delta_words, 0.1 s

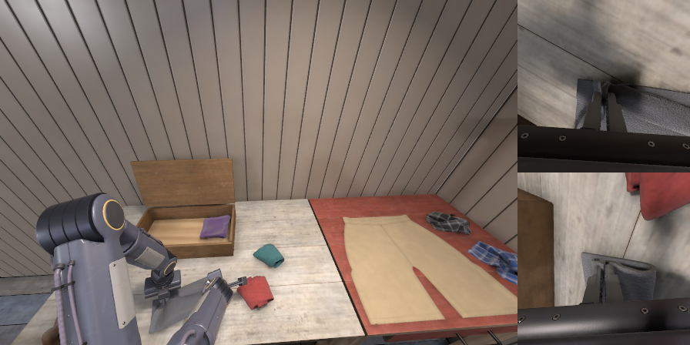R -166 768 327, -21 85 49, 35 53 -77, 4. L -360 767 280, -23 97 -10, 88 25 40, 7. Base. Camera 795, 0 56 83, 100 0 0

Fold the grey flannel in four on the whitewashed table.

R left 1 away 3 tipaway 0 open 15 L left 3 down 1 near 1 tipaway 0 open 36 B500500500
